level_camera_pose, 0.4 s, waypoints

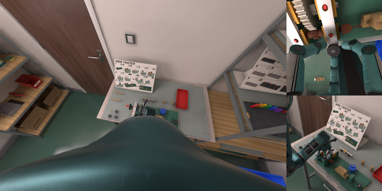R -10 790 251, 0 100 -1, 63 -1 -77, 36, tips 0 -27 153, 23 13 152, -23 13 152. Base. Camera 912, 0 87 50, 100 0 0
R498697313500600499563499423036t500500500i500500500m500500500 B500500500

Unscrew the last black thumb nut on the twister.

R497697313500600500518500402037t500501500
